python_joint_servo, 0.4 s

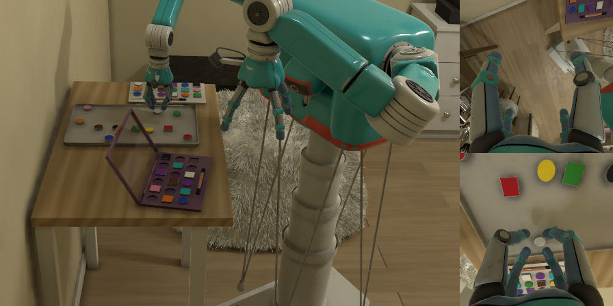R joints 38 97 -65 127 78 -61 125, 296 -432 50, 0 0 -100, 17 -99 0, 33, tips 0 -23 123, 23 0 123, 0 23 123, -23 0 123. L joints 86 59 -46 101 -76 115 -26, 431 242 359, 0 0 -100, 0 -100 0, 126, tips 0 73 123, 73 0 123, 0 -73 123, -73 0 123. Torso joints 455. Base. Camera 1069 1075 911, -49 -70 -52, -84 54 6
right.servo_j([0.666, 1.685, -1.142, 2.223, 1.359, -1.069, 2.185])
right.gripper.move(0.033)
right.move_thumb(0.000, -0.023, 0.123)
right.move_index(0.023, 0.000, 0.123)
right.move_middle(0.000, 0.023, 0.123)
right.move_ring(-0.023, 0.000, 0.123)
left.servo_j([1.498, 1.036, -0.805, 1.754, -1.332, 2.011, -0.454])
left.gripper.move(0.126)
left.move_thumb(0.000, 0.073, 0.123)
left.move_index(0.073, 0.000, 0.123)
left.move_middle(0.000, -0.073, 0.123)
left.move_ring(-0.073, 0.000, 0.123)
torso.move(0.455)
base.move(0.000, 0.000, 0.000)

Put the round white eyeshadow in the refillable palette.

right.servo_j([0.623, 1.719, -1.157, 2.186, 1.368, -1.003, 2.156])
right.move_thumb(0.000, -0.022, 0.123)
